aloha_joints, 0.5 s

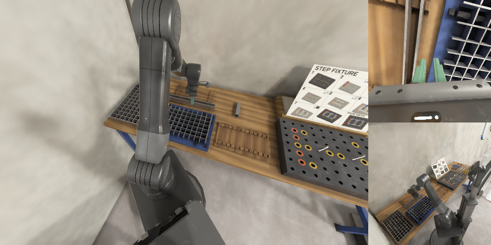R joints 44 44 86 0 51 80, 379 -402 61, -1 0 -100, -83 56 1, 15. Torso joints 480. Base. Head -32 54. Camera -107 -40 659, 50 -30 -81, -52 -85 0
[0.770, 0.767, 1.492, -0.006, 0.887, 1.396, 0.14, 0.480, 0.000, 0.000, 0.000, -0.551, 0.948]

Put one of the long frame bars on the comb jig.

[0.734, 0.824, 1.396, -0.003, 0.919, 1.681, 0.14, 0.480, 0.000, 0.000, 0.000, -0.552, 0.948]
